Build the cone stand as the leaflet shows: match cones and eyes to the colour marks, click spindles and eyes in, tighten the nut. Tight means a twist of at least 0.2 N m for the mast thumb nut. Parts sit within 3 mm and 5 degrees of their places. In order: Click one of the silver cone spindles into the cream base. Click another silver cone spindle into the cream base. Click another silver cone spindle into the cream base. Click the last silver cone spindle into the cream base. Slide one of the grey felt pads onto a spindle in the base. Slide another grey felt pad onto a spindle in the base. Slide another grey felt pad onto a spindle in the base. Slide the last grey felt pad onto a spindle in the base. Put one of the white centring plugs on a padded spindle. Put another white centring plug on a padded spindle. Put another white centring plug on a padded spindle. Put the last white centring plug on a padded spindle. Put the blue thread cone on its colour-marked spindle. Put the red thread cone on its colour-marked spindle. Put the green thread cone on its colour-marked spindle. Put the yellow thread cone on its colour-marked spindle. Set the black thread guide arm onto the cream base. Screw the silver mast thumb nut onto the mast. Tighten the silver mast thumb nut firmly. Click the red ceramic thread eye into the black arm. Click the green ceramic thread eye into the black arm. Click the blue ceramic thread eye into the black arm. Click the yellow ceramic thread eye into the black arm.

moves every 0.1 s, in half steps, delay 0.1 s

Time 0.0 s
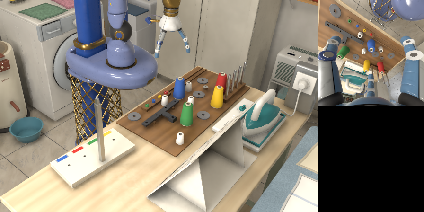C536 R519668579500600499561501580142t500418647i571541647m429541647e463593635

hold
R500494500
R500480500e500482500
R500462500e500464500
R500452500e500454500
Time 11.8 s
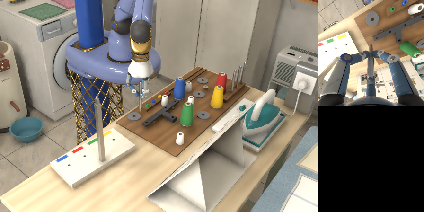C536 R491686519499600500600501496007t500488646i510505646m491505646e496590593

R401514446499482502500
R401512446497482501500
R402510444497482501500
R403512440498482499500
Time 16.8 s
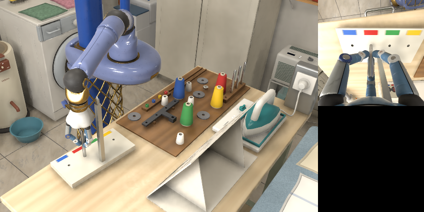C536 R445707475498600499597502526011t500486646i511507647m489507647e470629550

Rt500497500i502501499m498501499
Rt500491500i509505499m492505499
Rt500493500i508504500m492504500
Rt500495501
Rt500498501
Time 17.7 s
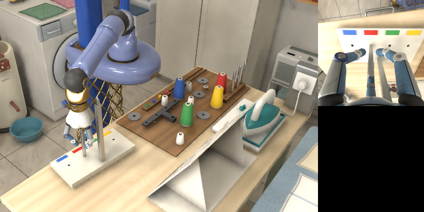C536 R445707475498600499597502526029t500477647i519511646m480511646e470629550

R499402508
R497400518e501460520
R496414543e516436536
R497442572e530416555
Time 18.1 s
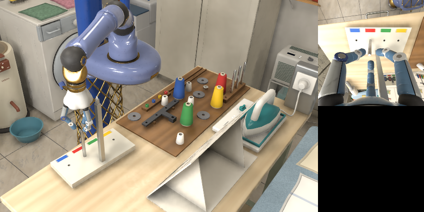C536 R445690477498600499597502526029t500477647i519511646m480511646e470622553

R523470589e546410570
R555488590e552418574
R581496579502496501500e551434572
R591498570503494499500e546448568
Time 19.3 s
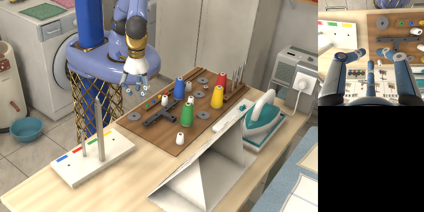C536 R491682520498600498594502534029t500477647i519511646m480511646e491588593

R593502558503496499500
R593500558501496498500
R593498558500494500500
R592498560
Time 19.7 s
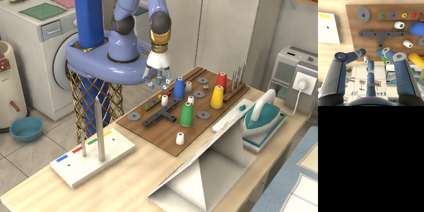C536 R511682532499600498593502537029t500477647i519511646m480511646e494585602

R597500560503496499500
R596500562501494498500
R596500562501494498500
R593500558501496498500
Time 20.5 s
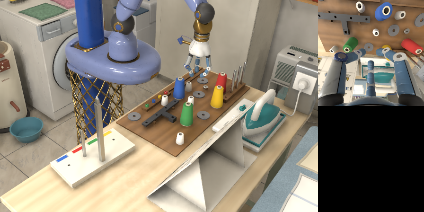C536 R551682557498600499590502543029t500477647i519511646m480511646e504586613

R598500558501496498500
R597500560501494498500
R593500558
R594498556501496498500
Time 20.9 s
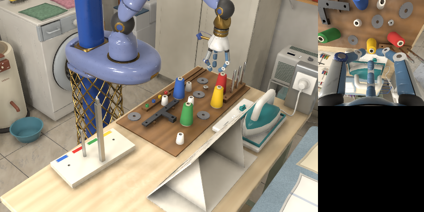C536 R571682570498600499588502547029t500477647i519511646m480511646e512591615

R594500556501494498500
R591504558e551538518
R574520546499496497500
R554534532
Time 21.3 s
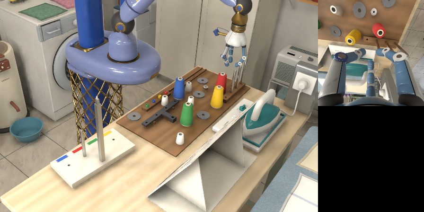C536 R588682580498600499587502549029t500477647i519511646m480511646e523598618

R529526514
hold
R500500500
hold
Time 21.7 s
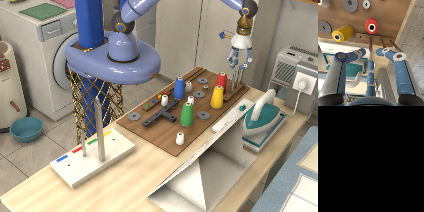C536 R596687584499600499587501550029t500477647i519511646m480511646e528602619

R500502500
R497514501
R493528502
R496546500
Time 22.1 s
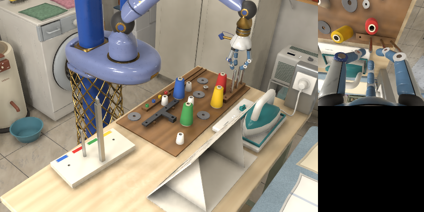C536 R596689584499600499587501550029t500477647i519511646m480511646e528602620

R500560500
R501568498
R500564500500500500500
R500548500
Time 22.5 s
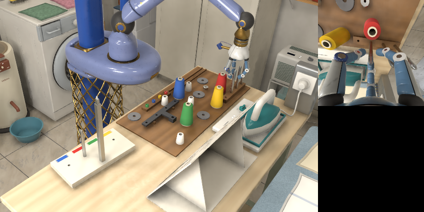C536 R595701584499600499587501550029t500477647i519511646m480511646e531605619

R500530500
R498516499
hold
hold
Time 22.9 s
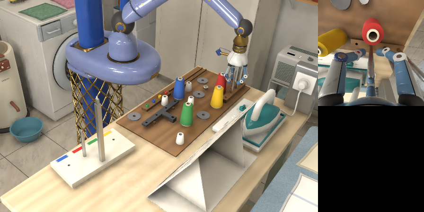C536 R595707584499600499587501550029t500477647i519511646m480511646e533608618

R500498500t500503500i498499500m502499500
Rt500505500i496498500m504498500
Rt500505500
Rt500505500i496498500m504498500
Rt500505500i496498500m504498500
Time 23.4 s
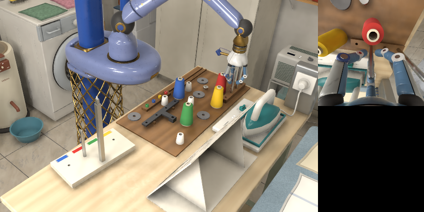C536 R595707584499600499587501550022t500482647i516509646m483509646e533608618

Rt500505500i496498500m504498500
Rt500505500i496498500m504498500
Rt500505500i496498500m504498500
Rt500505500i496498500m504498500
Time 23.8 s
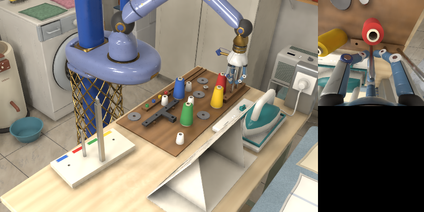C536 R595707584499600499587501550011t500488647i512507646m487507647e533608618

Rt500501500i498499500m501500500
Rt500504498i495496497m506497497
Rt500509495i489493493m511493493
Rt500513493i485491490m515491490
R500498500t500512493
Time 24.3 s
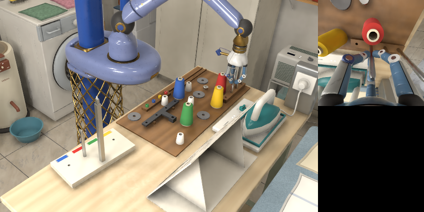C536 R595707584499600499587501550008t500490647i511506647m489507647e533608618

R500494500
R500488500
R498482499
R498470499
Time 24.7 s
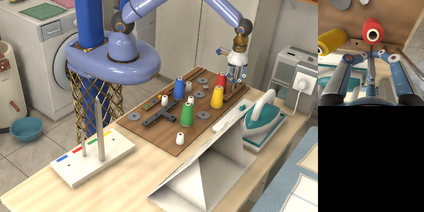C536 R595706584499600499587501550006t500491646i510506646m489506646e532608618

R498460499
R498468499
hold
hold
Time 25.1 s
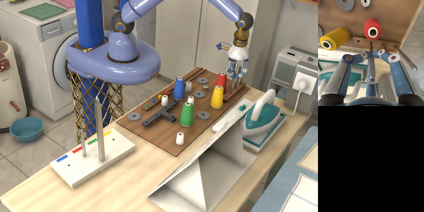C536 R595700584500600499587501550006t500491646i510506646m489506646e530605618

hold
R499466502e494492509
R498428499
R491404496
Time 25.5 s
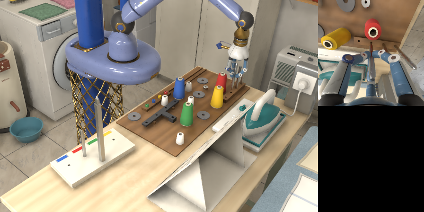C536 R595697584499600499587501550006t500491646i510506646m489506646e530604619

R476402484
R452424464502502501500t500510494i486493491
R427454445502504501500
R413486438499506502500
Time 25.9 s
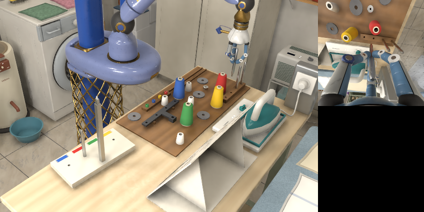C536 R590679581500600499587501549006t500491646i510506646m489506646e522597619

R408504438499506502500
R410512439e464478488
R409514436500504500500
R410514434499506502500
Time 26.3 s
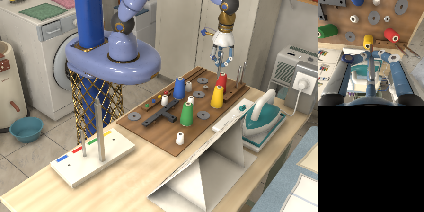C536 R571678568500600499589501546006t500490646i510506646m489506646e512591615

R408512434499506502500
R410510434499504502500
R410512434499504502500
R410510434500506500500i486494492
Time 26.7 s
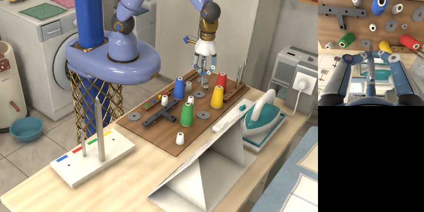C536 R552681554499600499590501543006t500490646i510506646m489506646e505588611

R410510434500506500500
R410512434499504502500
R412514435499504502500e494506472
R411512437499506502500
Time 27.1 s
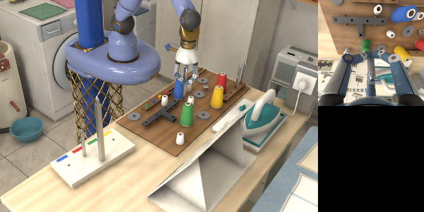C536 R533684540499600499592501540006t500491646i510506646m489506646e501587605

R409510436500506500500
R409510436500506500500
R411514437
R411514437497504501500
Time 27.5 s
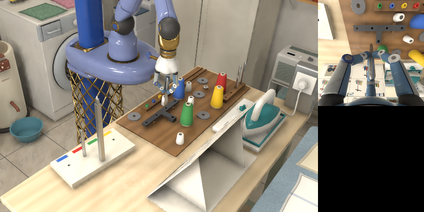C536 R515686527500600500593500536006t500491646i510506646m489506646e499589597

R407514435497506501500
R411510437
R413510438499504502500e488526448
R413512438499506502500e485532445
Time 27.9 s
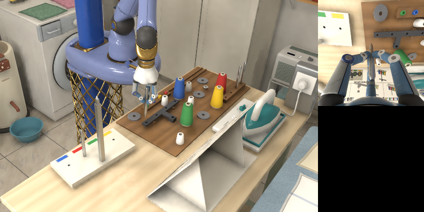C536 R496689514499600499594501533006t500491646i510506646m489506646e495593587

R411512437500506500500e478534442
R412512435498506499500t500510495i486494492m516493491
R412512433
R414512434498504499500
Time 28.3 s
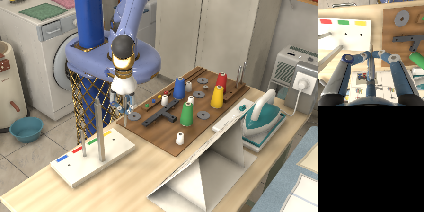C536 R477691500499600500596501530006t500491646i510506646m489506646e491600574

R415514436497506501500
R431528451
R452542468
R478536485498502499500
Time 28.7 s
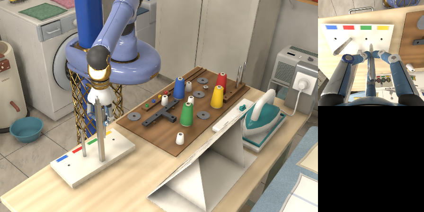C536 R460695488499600500596501527006t500491646i510506646m489506646e482611562

R491522494
hold
R500502500
R500500500
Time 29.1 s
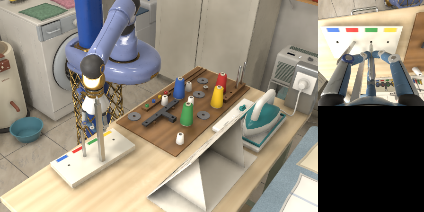C536 R457701486499600499597501526006t500491646i510506646m489506646e480614559

hold
hold
R499504502
R498508506
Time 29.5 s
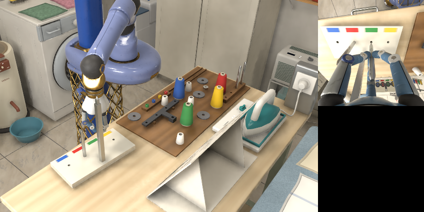C536 R457701486499600499597501526006t500491646i510506646m489506646e480614559

R499510504
R499510502i485495492
R500510500
R500508500
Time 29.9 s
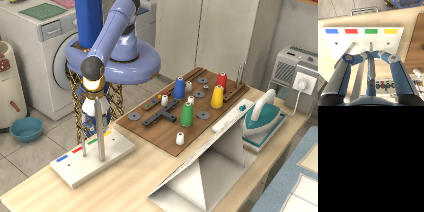C536 R456704486499600499597501526006t500491646i510506646m489506646e480614559

R500506500
R500506500
R500506500
R500506500
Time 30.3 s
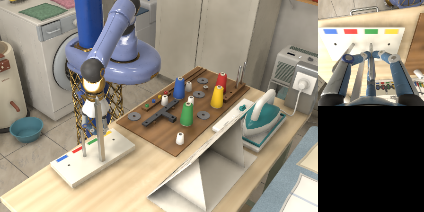C536 R457705486499600499597501526006t500491646i510506646m489506646e480615558

hold
hold
hold
R499504502
R499510504e508506497
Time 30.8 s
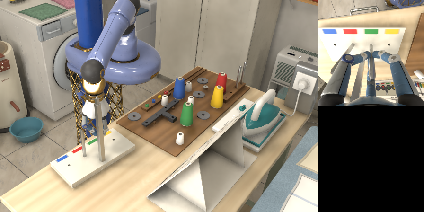C536 R456706486499600499597501526006t500491646i510506646m489506646e480615558

R497514501
R499514502
R497512501
R500514500
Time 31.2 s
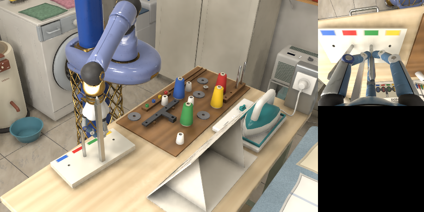C536 R456708487499600499597501526006t500491646i510506646m489506646e481616558

hold
Rt499509496
R502504501
R502498501
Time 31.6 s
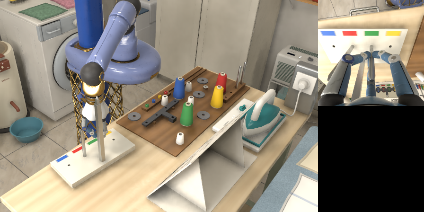C536 R456708487499600499597501526006t500491646i510506645m489506646e480616558

R502498501
hold
hold
R500498500
R500496500
hold
Rt499509495m517493490
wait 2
Rt500505497i492497496m509496495
Rt500500501i499500500m500499500
Rt500499500i501500500m499500500
Rt500498500i501501500m499501500
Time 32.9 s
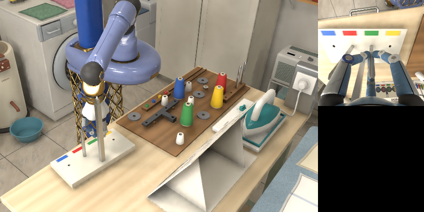C536 R456708487499600499597501526008t500490646i510506646m488506646e480616558

Rt500498499i502501499m499501499
Rt500498499i502502499m498502499
Rt500490500i508505500m493504500
Rt500490500m493504501
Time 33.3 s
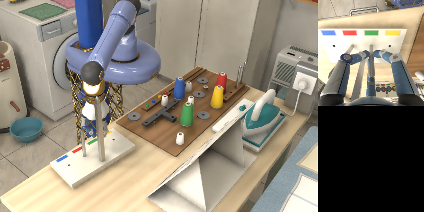C536 R456708487499600499597501526013t500487646i513508646m486508646e480616558

Ri506503501m495503501
hold
hold
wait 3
R500464500
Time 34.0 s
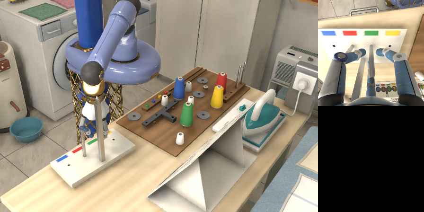C536 R456708487499600499597501526029t500478646i519511646m480511647e480616558

R500426500
R502400501
R507392503
R528400517
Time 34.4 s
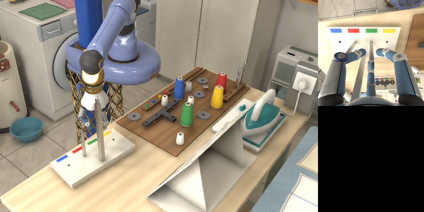C536 R456695487499600499597501526029t500477646i520511646m480511647e480611561

R553414536502498501500
R574446551502496501500e540452557
R588478561502494501500e545456561
R594498567503494499500e541458564
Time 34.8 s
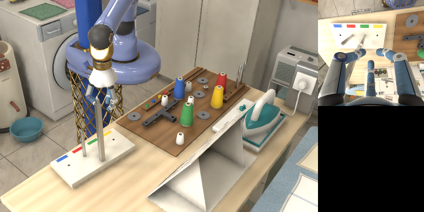C536 R466678493499600498596502527029t500477646i520511646m480511647e484602570

R593504569503494499500e535462563
R591504568
R593502569500496500500
R592500571500494500500
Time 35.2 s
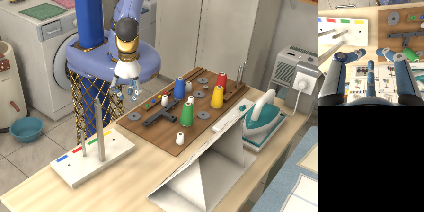C536 R485678507499600499595501531029t500477646i520511646m480511647e491593584

R594500572502494501500
R591502568503496499500
R591504568503496499500
R594504572503494499500
